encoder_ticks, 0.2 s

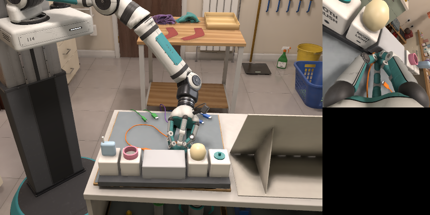R joints -29 84 56 -74 63 -128, 757 145 919, 52 -69 -50, -83 -54 -12, 4, tips 0 -3 145, 10 1 147, 0 9 146, -9 18 144, -14 -10 143. Torso joints 860. Base. Camera 1299 -414 1560, -64 56 -53, 67 75 0
1715,3000,2682,1200,2766,587,4,0,-3,145,10,1,147,0,9,146,-9,18,144,-14,-10,143,860,0,0,2048

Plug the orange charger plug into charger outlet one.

1719,3003,2677,1198,2764,586,0,0,5,140,-7,3,136,-5,-7,136,-6,8,139,-10,-3,140,860,0,0,2048
